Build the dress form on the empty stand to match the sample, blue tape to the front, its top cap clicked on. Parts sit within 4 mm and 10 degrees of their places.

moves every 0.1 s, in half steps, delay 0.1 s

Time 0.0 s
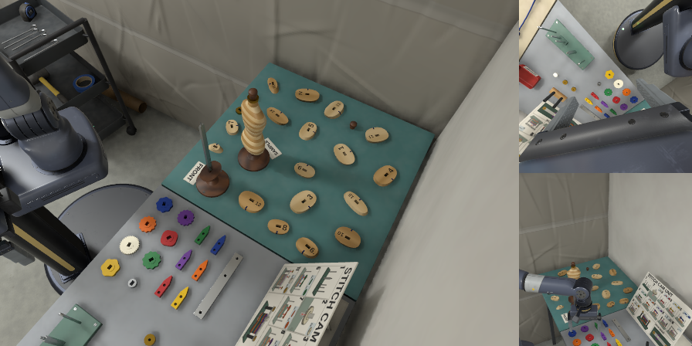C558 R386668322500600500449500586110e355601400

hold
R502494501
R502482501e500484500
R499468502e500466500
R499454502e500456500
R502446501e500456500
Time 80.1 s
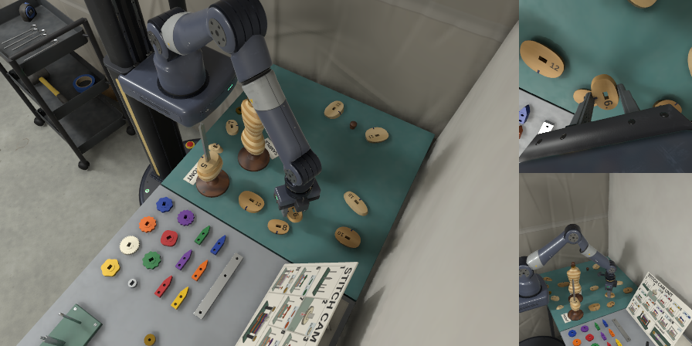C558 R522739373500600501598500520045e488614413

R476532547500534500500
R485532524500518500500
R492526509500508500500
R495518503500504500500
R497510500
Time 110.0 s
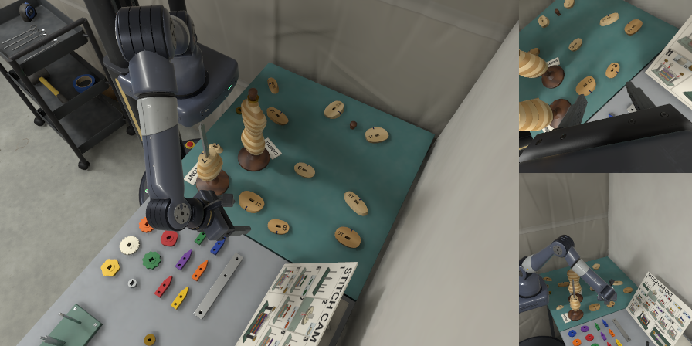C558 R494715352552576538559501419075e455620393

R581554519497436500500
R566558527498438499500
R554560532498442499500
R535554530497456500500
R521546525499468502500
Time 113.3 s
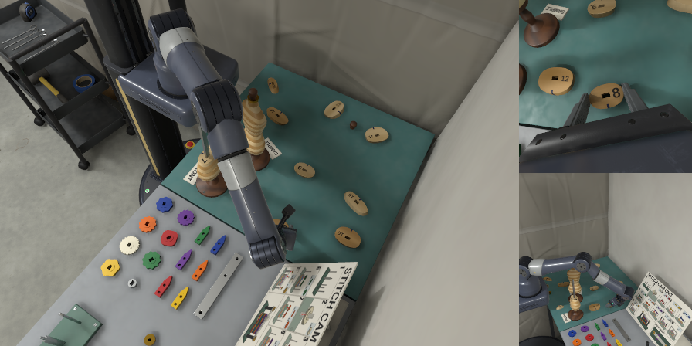C558 R514747362516578561597500475060e477650388

R498460506500502500494
R495434506500508500500
R488418508500512500500
R487428510500512500500
R488450508502512501500
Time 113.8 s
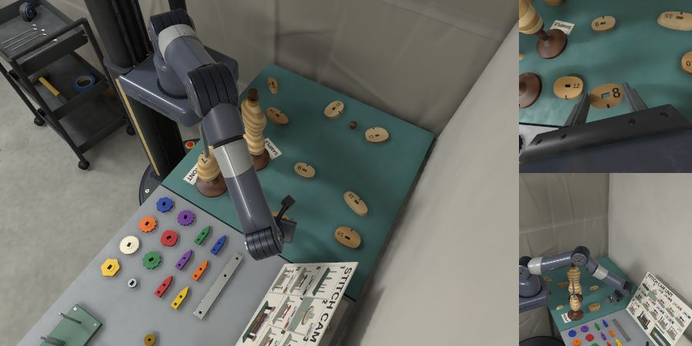C558 R513732363520578559595500468060e474634391

R493476505
hold
hold
hold
R495478503498506499500
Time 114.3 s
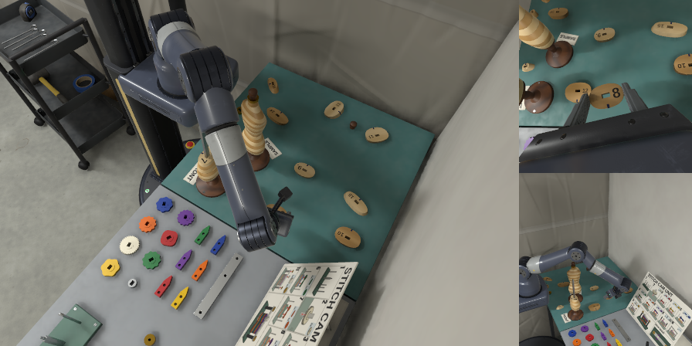C558 R512728364522578559594501465060e473632392

R491452508498514499500
R480426514500528500500
R470408519500542500500
R461398525500554500500
R459398530500560500500
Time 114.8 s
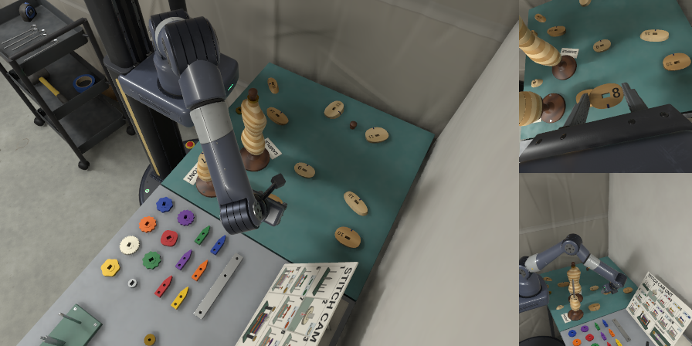C558 R506708367539578549578500437060e462610402

R455402535500562500500
R451406537500562500500
R445412537503562500500
R442418537503562500500
R438432539500562500500
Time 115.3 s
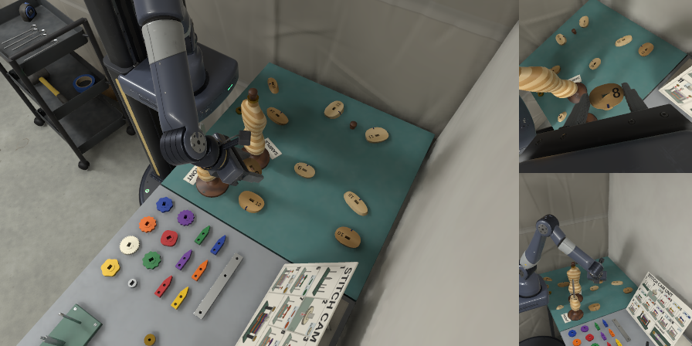C558 R493685376559578522534500406060e446585431

R435444539500562500500
R430454543500562500500
R425462549500562500500
R431472557502560501500
R441482557502554501500
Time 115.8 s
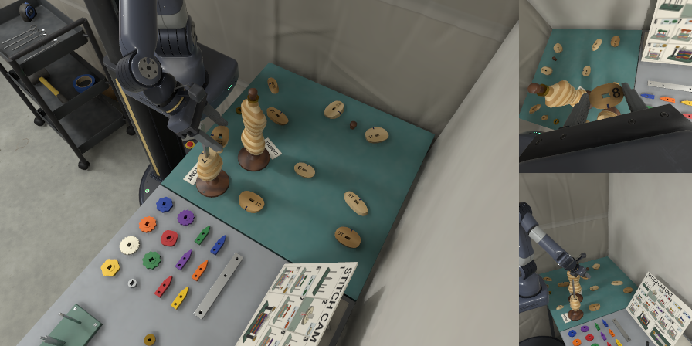C558 R473671389561577482471500404060e441576468

R456494546500542503500
R470506529500528503500
R481514516502516501500
R492514506500508500500
R497512500
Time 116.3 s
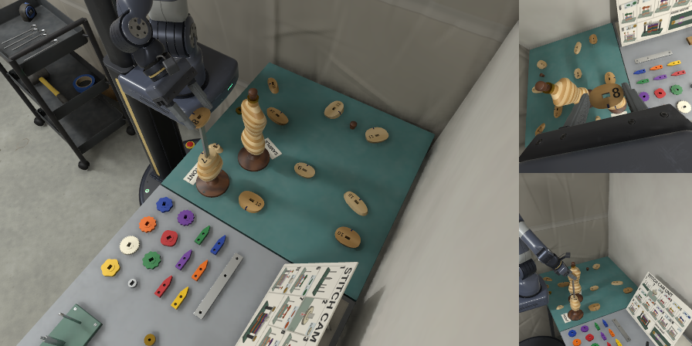C558 R465673397554578467448500415060e443578484

R498508499
hold
hold
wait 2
R501500498
R503502497
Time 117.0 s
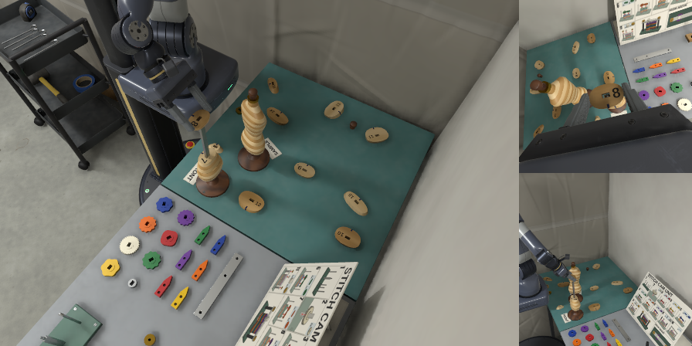C558 R465674397554578467448500415060e442578483

hold
hold
hold
R500504500
R503510500
R501516498500502500500
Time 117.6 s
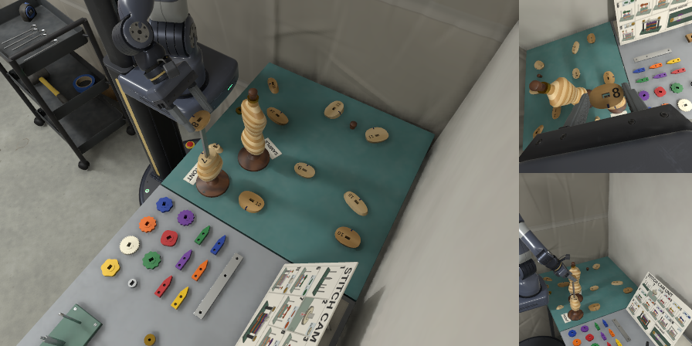C558 R466675397554578467448500415060e442577482

R500518500
R500518500
R501516498
hold
R500502500
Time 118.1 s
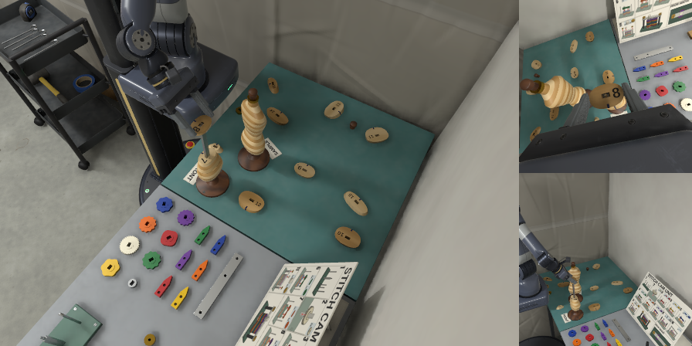C558 R466679397553578466447500415060e442577479

hold
hold
R500530500
R501562498
R500588497
R498602499
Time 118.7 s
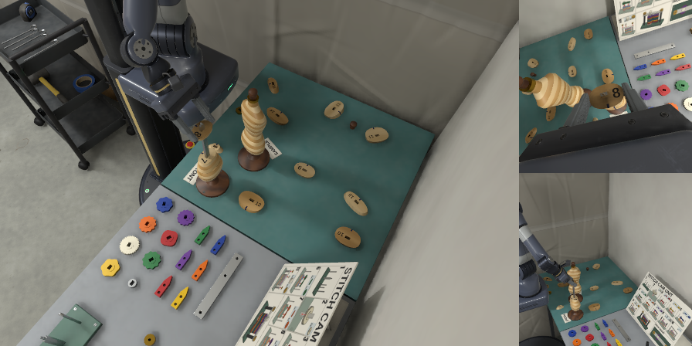C558 R466688397554577466447500415061e440577465

R498598499
R499580502
R499552502
R499532502
R500516500
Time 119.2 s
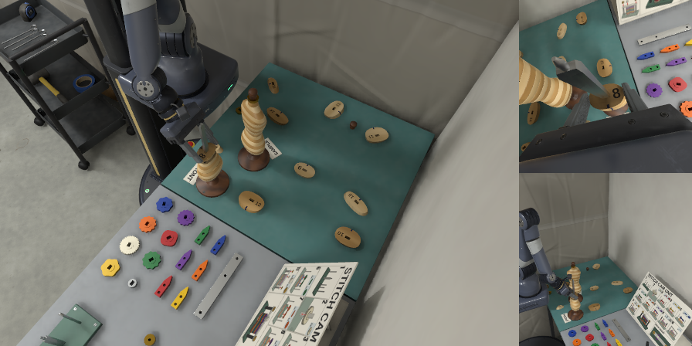C558 R466710397553578466447500415060e437582438

R500508500500500500514
hold
hold
hold
hold
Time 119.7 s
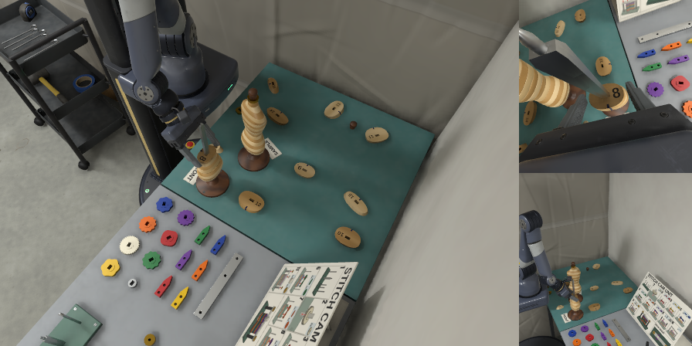C558 R466711397553578466447500415074e437583436

hold
R493486505
R488470508500498500500
R499442507500494500500
R518418500500488497510
R545410491500482497500
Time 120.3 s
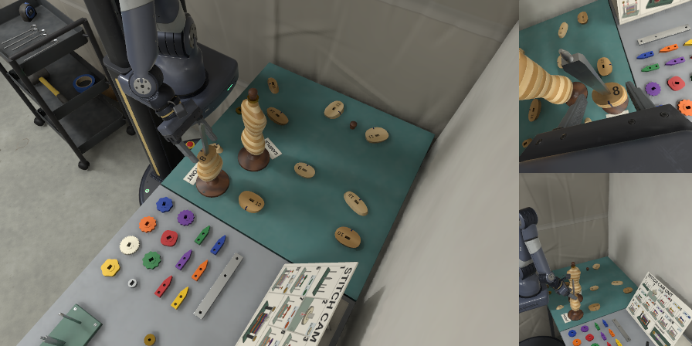C558 R465701398555577468450500414076e438578453

R568412479498478499500
R592424475498472499500
R605444478500466497500
R614478483501460496500
R618510487501456496500
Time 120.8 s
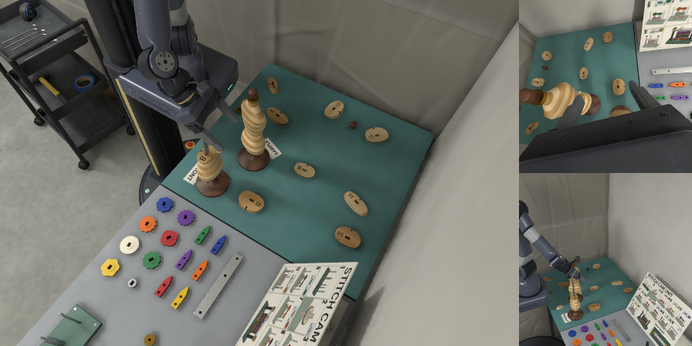C558 R487682393562577483474499404084e443577459

R616542490501454496500
R608564497500452494500
R594578509500452494500
R587588521501448496500
R577592533501444496500
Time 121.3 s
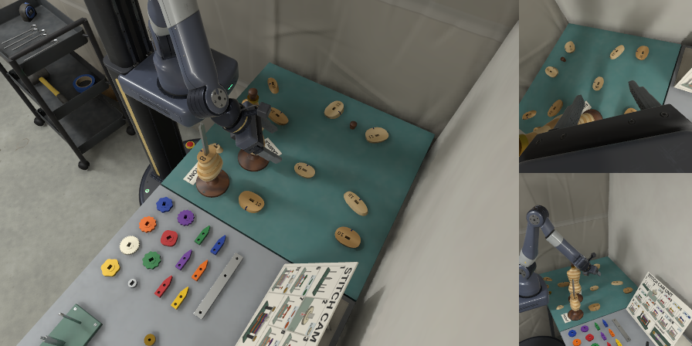C558 R516697393565575512518500402084e459587431

R567594541501442496500
R556598545501438496500
R546598544503438497500
R534592537504442495500
R526584528504446495500
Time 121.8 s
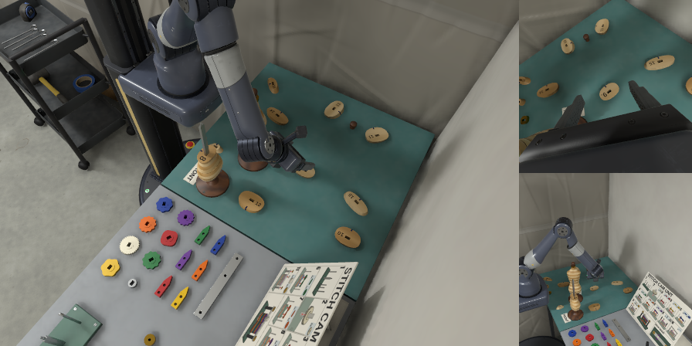C558 R533725405548572550572500430084e480609412

R516570519503460497500
R511552512501474498500
R505532507501486498500
R502520504501494498500
R499512502
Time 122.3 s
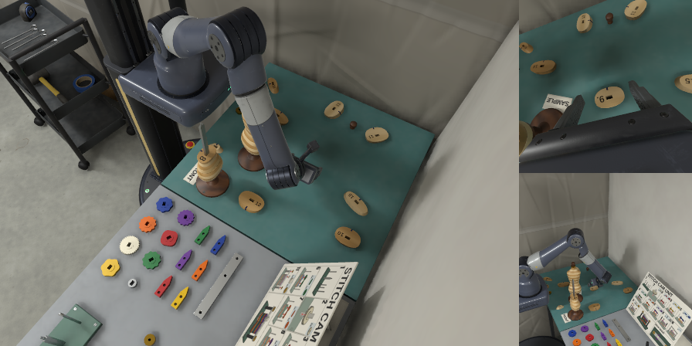C558 R536737408536571561586501449084e489623406

R499508502
hold
hold
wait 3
R497498503
hold
